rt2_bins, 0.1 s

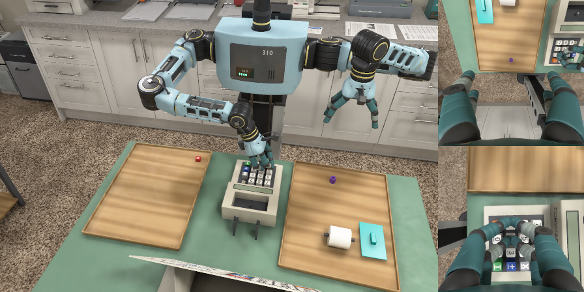R 369 82 72, 0 42 -91, 100 0 0, 0, tips 19 -6 130, 19 5 131, -19 5 132, -19 -5 132. L 357 314 300, 0 0 -100, 0 -100 0, 112, tips 19 66 131, 19 -66 131, -19 -66 131, -19 66 131. Base. Camera 1225 159 909, -73 -20 -66, -24 97 -4

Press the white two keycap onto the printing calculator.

0 128 128 126 128 128 128 255 128 128 128 128 128 128 128 128 128 128 128 128 128 128 128 128 128 128 0 128 128 128 128 128 128 128 128 128 128 128 128 128 128 128
